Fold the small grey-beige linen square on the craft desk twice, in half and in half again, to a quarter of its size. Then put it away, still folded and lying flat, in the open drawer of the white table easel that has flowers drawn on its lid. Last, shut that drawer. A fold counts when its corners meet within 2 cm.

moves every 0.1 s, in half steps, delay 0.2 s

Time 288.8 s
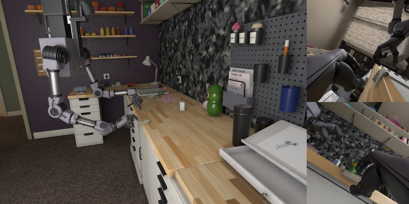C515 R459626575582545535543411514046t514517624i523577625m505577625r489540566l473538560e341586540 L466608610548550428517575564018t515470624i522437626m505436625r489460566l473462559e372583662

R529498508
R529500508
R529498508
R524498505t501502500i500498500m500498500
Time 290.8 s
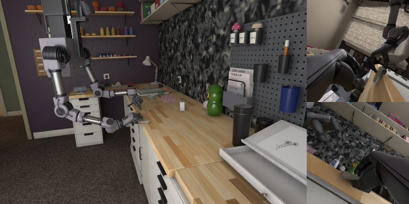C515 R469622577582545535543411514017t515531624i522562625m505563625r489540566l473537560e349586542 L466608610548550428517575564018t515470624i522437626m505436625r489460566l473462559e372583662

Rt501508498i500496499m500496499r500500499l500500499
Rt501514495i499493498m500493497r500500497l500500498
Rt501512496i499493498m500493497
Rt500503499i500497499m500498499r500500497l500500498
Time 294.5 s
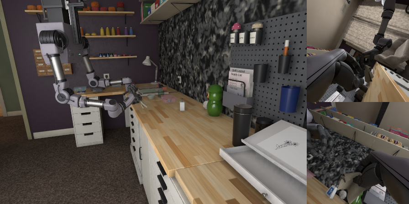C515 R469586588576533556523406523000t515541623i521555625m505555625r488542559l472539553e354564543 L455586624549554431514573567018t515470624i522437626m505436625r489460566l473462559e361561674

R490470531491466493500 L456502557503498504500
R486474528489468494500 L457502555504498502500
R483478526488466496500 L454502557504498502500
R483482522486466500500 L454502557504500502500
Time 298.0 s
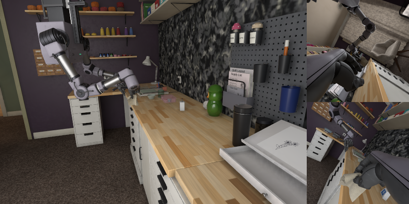C515 R458578579494590544500456590000t515541623i521555625m505555625r488542559l472539553e385557541 L429587655547564439505566575018t515470624i522437626m505436625r489460566l473462559e341534709

B526458507
B528455507
B531452507
B533448508
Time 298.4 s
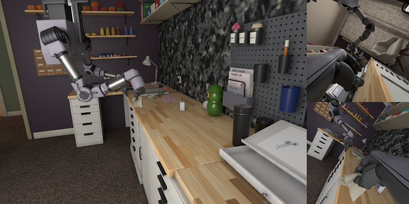C515 R468578564493590544498456590000t515541623i521555625m505555625r488542559l472539553e396557525 L438587640548564440504566575018t515470624i522437626m505436625r489460566l473462559e349534693

B535444509
B536442509
B537441509
B538440509
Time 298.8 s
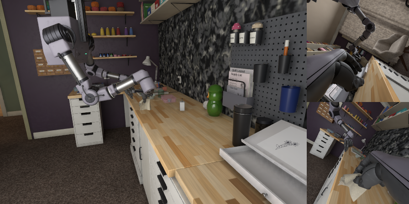C515 R483578545492590543496456590000t515541623i521555625m505555625r488542559l472539553e412557504 L451587621549564441502566575018t515470624i522437626m505436625r489460566l473462559e360534671

B539439509
B540438510
B540437510
B540437510
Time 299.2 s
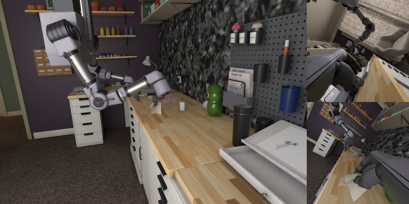C515 R500578523491590543494456590000t515541623i521555625m505555625r488542559l472539553e431557480 L467587597551564443500566575018t515470624i522437626m505436625r489460566l473462559e375534646

B540437509
B539439509
B538440509
B537442509
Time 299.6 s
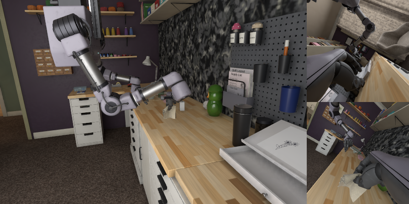C515 R519578501489590543491456590000t515541623i521555625m505555625r488542559l472539553e451557456 L484587574553564444498566575018t515470624i522437626m505436625r489460566l473462559e390534620

B535444509
B534446509
B532450508
B529454507
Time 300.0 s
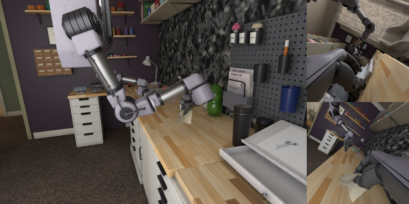C515 R538578480488590543489456589000t515541623i521555625m505555625r488542559l472539553e471557434 L500587553554564446496566575018t515470624i522437626m505436625r489460566l473462559e405534596

B527456507
B524461506
B523464505
B520469505
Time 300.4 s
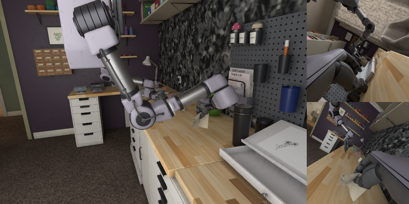C515 R553577464487590542487456589000t515541623i521555625m505555625r488542559l472539553e487557416 L514587536555564447495566575018t515470624i522437626m505436625r489460566l473462559e418534577

B517473504
B513478503
B510483503
B507489502
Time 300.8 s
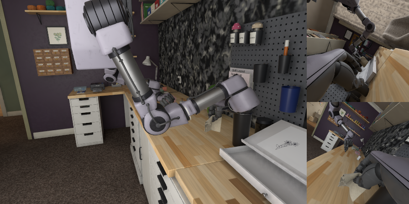C515 R564577453487590542485456589000t515541623i521555625m505555625r488542559l472539553e498557404 L523587524556564448493566574018t515470624i522437626m505436625r489460566l473462559e427534564

B504494501
B504496500
B509492501
B519484503
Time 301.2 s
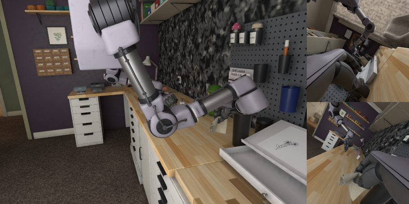C515 R568578449486590542485456589000t515541623i521555625m505555625r488542559l472539553e503557400 L527587520556564448493566574018t515470624i522437626m505436625r489460566l473462559e430534559

B530474505
B539467506
B544463507
B546461507
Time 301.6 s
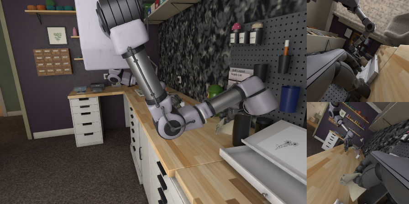C515 R576578446486590542484456589000t515541623i521555625m505555625r488542559l472539553e511557395 L534587516557564449492566574018t515470624i522437626m505436625r489460566l473462559e438534554

B547460507
B543463507
B537469506
B528476505
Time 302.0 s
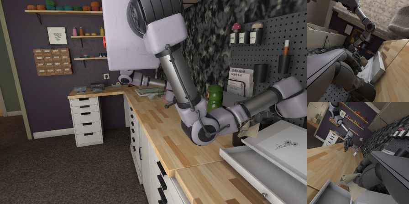C515 R598578435485590542482456588000t515541623i521555625m505555625r488542559l472539553e534557383 L555587504558564450491566574018t515470624i522437626m505436625r489460566l473462559e457534540

B518485503
hold
hold
hold
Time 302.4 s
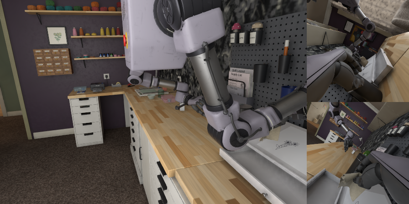C515 R613577428485590541481456588000t515541623i521555625m505555625r488542559l472539553e550557376 L569587497559564450490566574018t515470624i522437626m505436625r489460566l473462559e470534532

hold
hold
hold
hold
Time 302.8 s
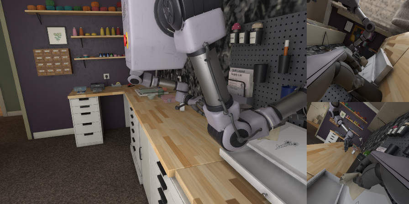C515 R612578428485590541481456588000t515541623i521555625m505555625r488542559l472539553e550557376 L568587497559564451490566574018t515470624i522437626m505436625r489460566l473462559e470534532

hold
hold
hold
hold
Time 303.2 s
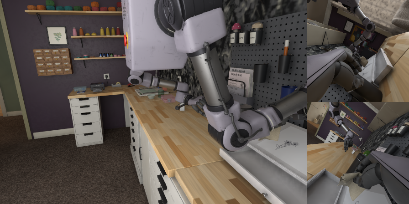C515 R613578428485590541481456588000t515541623i521555625m505555625r488542559l472539553e550557376 L569587497559564451490566574018t515470624i522437626m505436625r489460566l473462559e471534532

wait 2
R490504501502500500500
R477510503504500501500
R461520505508500503500
R449526505510500503500
R443530505512500504500
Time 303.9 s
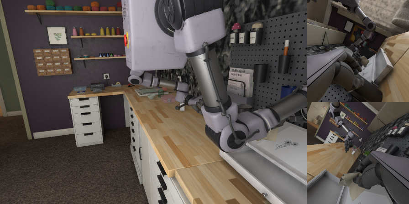C515 R609579429484589543481454587000t515541623i521555625m505555625r488542559l472539553e548558376 L569587497559564451490566574018t515470624i522437626m505436625r489460566l473462559e471534532

R443534505514498504500
R456540500516498504500
R472546496518500504500
R487550490520500505500
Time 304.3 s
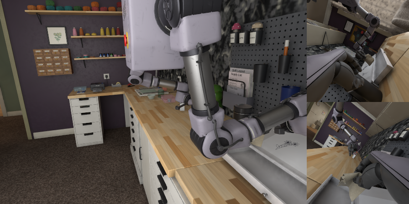C515 R597586430482584551482446582000t515541623i521555625m505555625r488542559l472539553e536561374 L569587497559564451490566574018t515470624i522437626m505436625r489460566l473462559e471534532

R498554486520500505500
R505548478516500504500
R508540471512500502500
R507534465508500501500
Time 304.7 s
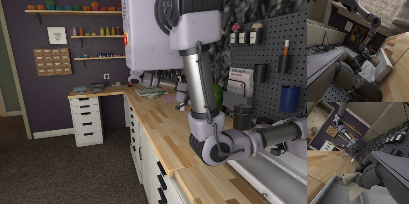C515 R595596428479576562484435574000t515541623i521555625m505555625r488542559l472539553e534562367 L569587497559564451490566574018t515470624i522437626m505436625r489460566l473462559e471534532

R507528461
R509522459502502500500
R509518459
R507518459
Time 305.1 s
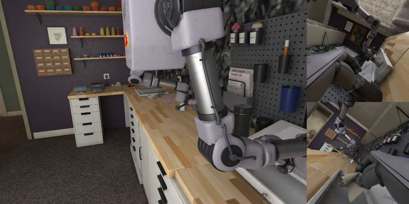C515 R597603421478572566485431571000t515541623i521555625m505555625r488542559l472539553e539562360 L569587497559564451490566574018t515470624i522437626m505436625r489460566l473462559e471534532

R507516459
R507514459
R510514457
R509516459
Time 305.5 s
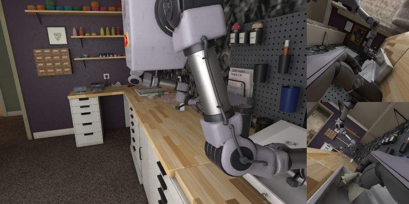C515 R598607412479572566485431570000t515541623i521555625m505555625r488542559l472539553e541561354 L569587497559564451490566574018t515470624i522437626m505436625r489460566l473462559e471534532

R507516459498498500500
R507516461
R507516461498500500500
R507516463496500499500
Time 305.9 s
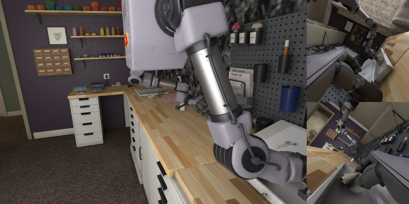C515 R600610403478572566485431571000t515541623i521555625m505555625r488542559l472539553e545559349 L569587497559564451490566574018t515470624i522437626m505436625r489460566l473462559e471534532

R507516465
R508516467
R508516469498500500500
R506516471
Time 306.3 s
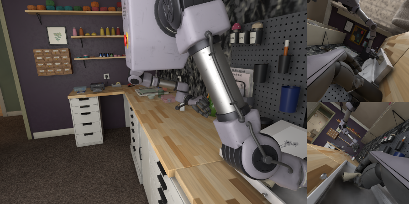C515 R602613395479573565484432572000t515541623i521555625m505555625r488542559l472539553e549557345 L569587497559564451490566574018t515470624i522437626m505436625r489460566l473462559e471534532

R506514472498500500500
R505510478
R502506486
R501504494
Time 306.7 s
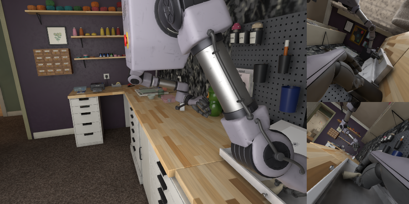C515 R603617388479574564484433572000t515541623i521555625m505555625r488542559l472539553e553555344 L569587497559564451490566574018t515470624i522437626m505436625r489460566l473462559e471534532

hold
R500500500
hold
hold
hold
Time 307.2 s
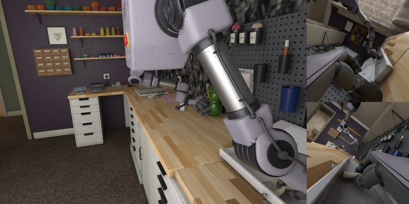C515 R603617387479574564484433573000t515541623i521555625m505555625r488542559l472539553e555554343 L569587497559564451490566574018t515470624i522437626m505436625r489460566l473462559e471534532

hold
Rt500501500i500499500l500500501
Rt500496500i500503500m500504500r500499503l500499503
Rt500490501i501508500m500509501r500498506l500499505
Rt500488501i501510500m500510501r500499506
Rl500499503
Rr500500502l500499502
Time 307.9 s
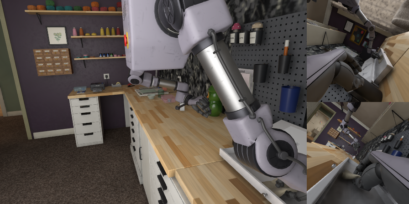C515 R603617387479574564484433573011t515534624i522560625m505561625r489540563l473538557e555554343 L569587497559564451490566574018t515470624i522437626m505436625r489460566l473462559e471534532

Rt500496500
Rt500495501
hold
R500498500t499495501
Rt499494501
hold
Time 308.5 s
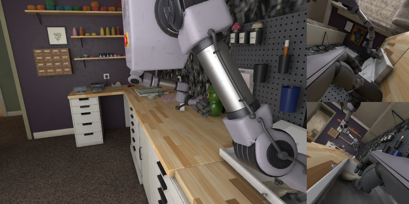C515 R603617387479574564484433573020t516531624i522566625m505565626r489540566l473537560e555554343 L569587497559564451490566574018t515470624i522437626m505436625r489460566l473462559e471534532

R500498500
Rt499495501
R500498498
R501496496
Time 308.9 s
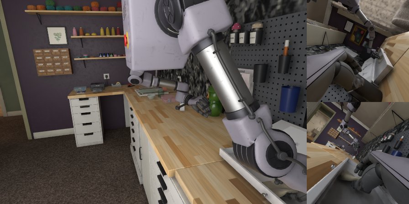C515 R603617387479574564484433573022t515528624i522566625m505565626r489540566l473537560e554554343 L569587497559564451490566574018t515470624i522437626m505436625r489460566l473462559e471534532

R501494492
R502492486
R504490482498500500500t500501500
R505490478t501503499
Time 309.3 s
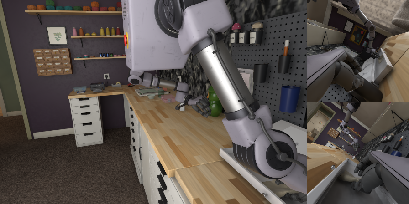C515 R603616386479574564484433573026t514525625i522566625m505565626r489540566l473537560e554554342 L569587497559564451490566574018t515470624i522437626m505436625r489460566l473462559e471534532

R505488478498500500500
R505486478496500498500
R504478484492500497500
R501468494486500498500
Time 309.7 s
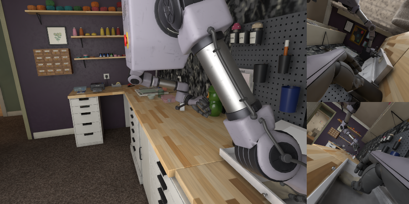C515 R605613381479575562484434574023t515528624i522566625m505565626r489540566l473537560e553553339 L569587497559564451490566574018t515470624i522437626m505436625r489460566l473462559e471534532

R497460508478500495500
R495456522472500494500
R491456537471500494500
R489460553469500494500
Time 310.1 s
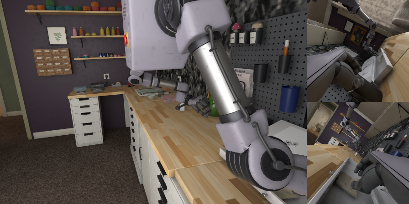C515 R605606381481583552482445582023t515528624i522566625m505565625r489540566l473537560e547554334 L569587497559564450490566574018t515470624i522437626m505436625r489460566l473462559e471534532

R488466561469500492500
R488470559469500492500
R492476549474500495500
R493482535482500498500
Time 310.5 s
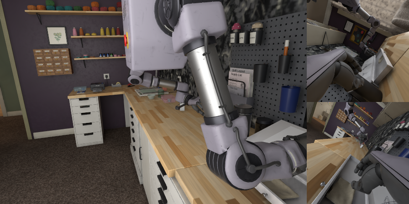C515 R602599391486594531480467592023t515528624i522566625m505565626r489540566l473537560e539559341 L569587497559564451490566574018t515470624i522437626m505436625r489460566l473462559e471534532

R497488520488500498500
hold
R500500502
hold
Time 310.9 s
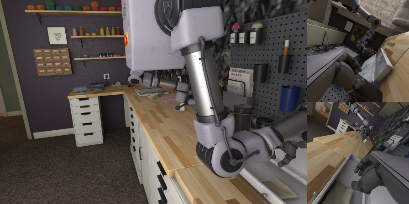C515 R601595397489598519480479596023t515528624i522566625m505565626r489540566l473537560e536562354 L569587497559564451490566574018t515470624i522437626m505436625r489460566l473462559e471534532

hold
hold
R492502497501500494500t500501500i500499500m500498500
R483506494500500488500t500504500i500495500m500495500
R469514492499500478500m500495500
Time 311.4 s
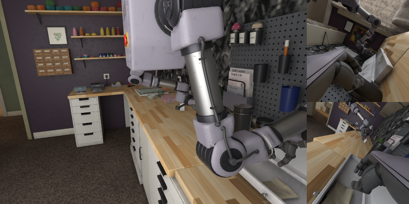C515 R601595397488598519479479596023t515528624i522566625m505565626r489540566l473537560e536562355 L569587497559564451490566574018t515470624i522437626m505436625r489460566l473462559e471534532

R459518489500500470500t500504500i500495500m500494500
R451520486500500466500t500503500i500495500m500494500
R449520485501502464500t500503500i500495500m500494500
R449520485501502462500t500504500i500495500m500494500
